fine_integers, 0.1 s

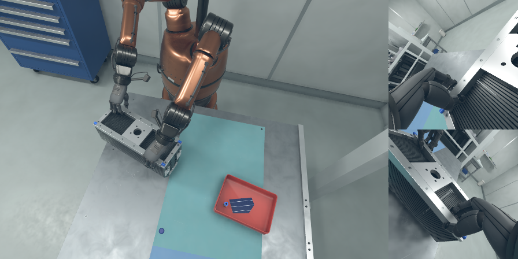R 540 258 162, -4 5 -100, 87 50 -1, 14, tips 14 28 104, 19 55 105, 3 54 105, -10 53 102. L 554 507 161, 2 -6 -100, -95 -31 0, 14, tips 13 -22 105, 19 -48 106, 3 -48 105, -11 -46 103. Camera 677 834 949, -35 -38 -86, -82 57 9
54045,25805,16197,-15420,-26650,-407,1379,1367,2787,10428,1881,5468,10523,342,5384,10498,-1023,5280,10208,55403,50655,16143,25141,-18163,808,1374,1344,-2162,10463,1874,-4835,10575,348,-4757,10459,-1089,-4582,10268

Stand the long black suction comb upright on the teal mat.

54124,25916,16183,-15952,-26336,-421,0,1703,6018,8685,1687,3502,9735,371,4361,10024,-977,4748,10028,55427,50597,15821,25450,-17709,817,0,1686,-5875,8668,1586,-2701,9552,402,-3923,9985,-934,-3869,10001
